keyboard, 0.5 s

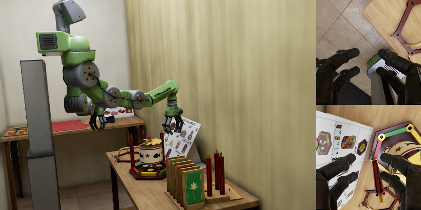R 67 412 1784, 0 100 0, -81 0 -59, 40, tips 19 -28 147, 18 28 146, -18 28 146, -18 -28 146. L -432 442 2120, 0 100 -1, 89 0 -46, 30, tips 18 23 147, 18 -23 147, -18 -23 147, -18 23 147. Base. Camera 642, -1 14 99, 100 6 0

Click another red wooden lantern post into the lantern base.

R> d7 f9 s6 q5 x1
